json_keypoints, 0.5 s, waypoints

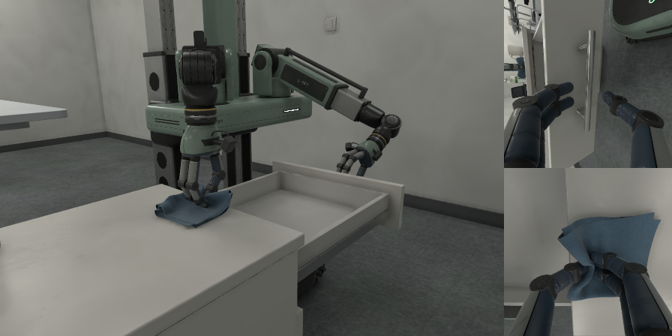R 441 -509 618, 0 -2 -100, 8 -100 2, 0, tips 0 -7 143, 12 10 145, -12 9 145. L 460 12 536, -17 -81 -56, 0 57 -82, 40, tips 0 29 146, 12 -28 147, -12 -27 146. Camera 968 -923 857, -67 70 -26, 73 69 -2
{"right": {"points": [441.0, -507.4, 737.5, 440.3, -499.3, 617.4, 442.0, -519.2, 617.7], "thumb": [0.0, -7.1, 143.5], "index": [11.5, 9.7, 145.3], "middle": [-11.5, 8.7, 145.1]}, "left": {"points": [480.4, 108.8, 604.0, 460.0, 29.1, 511.6, 459.8, -5.3, 560.8], "thumb": [0.0, 29.2, 145.7], "index": [11.5, -28.2, 146.6], "middle": [-11.5, -27.5, 146.3]}}

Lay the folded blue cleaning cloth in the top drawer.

{"right": {"points": [441.0, -507.5, 736.2, 440.2, -499.2, 616.1, 441.9, -519.1, 616.4], "thumb": [0.0, -6.6, 143.9], "index": [11.5, 7.8, 145.6], "middle": [-11.5, 7.9, 145.4]}, "left": {"points": [484.6, 128.4, 617.9, 464.0, 48.9, 525.3, 463.9, 14.2, 574.8], "thumb": [0.0, 29.7, 145.0], "index": [11.5, -28.9, 146.6], "middle": [-11.5, -28.3, 146.4]}}
